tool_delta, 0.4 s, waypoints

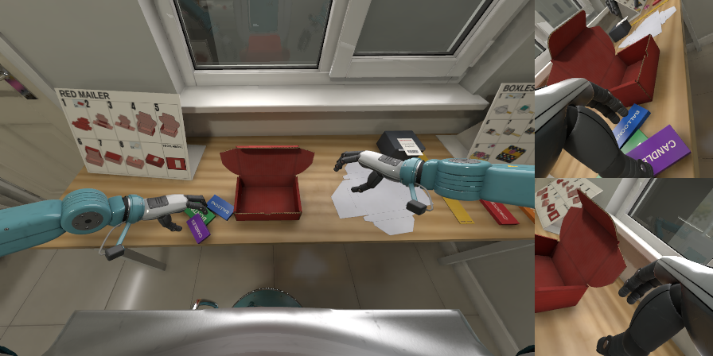R 229 416 299, -34 93 17, -55 -34 77, 60, tips 15 9 124, 21 84 125, 4 84 125. L -221 489 205, 18 98 4, -80 17 -58, 68, tips 15 -5 125, 21 -89 126, 4 -89 125. Base. Head 0 54. Camera 1306, 0 81 58, 100 0 0

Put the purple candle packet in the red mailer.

R500500500500500500501t500500500i500500500m500500500 L503510555496491499501t500500500i500500500m500500500
